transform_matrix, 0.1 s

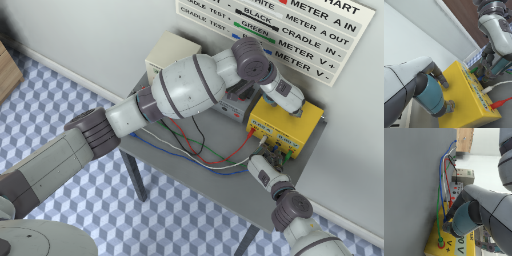R 702 -200 50, 86 -1 -51, 4 100 5, 0, tips 21 45 153, 24 71 156, 9 56 80. L 800 -169 145, 27 -1 -96, 1 100 -1, 20, tips 20 -30 152, 22 -88 154, 9 -54 91. Base. Camera 156 -221 1290, 36 20 -91, 49 -87 0
right matrix: -0.510 0.042 0.859 0.702 0.069 0.998 -0.008 -0.200 -0.857 0.055 -0.512 0.050; gripper: 0.000; thumb: 0.021 0.045 0.153; index: 0.024 0.071 0.156; middle: 0.009 0.056 0.080
left matrix: -0.964 0.007 0.267 0.800 0.003 1.000 -0.013 -0.169 -0.267 -0.012 -0.964 0.145; gripper: 0.020; thumb: 0.020 -0.030 0.152; index: 0.022 -0.088 0.154; middle: 0.009 -0.054 0.091
base: 0.000 0.000 0.000

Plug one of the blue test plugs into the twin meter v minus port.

right matrix: -0.511 0.043 0.858 0.706 0.068 0.998 -0.009 -0.201 -0.857 0.054 -0.513 0.049; thumb: 0.022 0.054 0.150; index: 0.025 0.062 0.153
left matrix: -0.966 0.006 0.260 0.802 0.005 1.000 -0.002 -0.167 -0.260 -0.001 -0.966 0.133; gripper: 0.024; thumb: 0.022 -0.027 0.153; index: 0.022 -0.089 0.155; middle: 0.009 -0.054 0.090
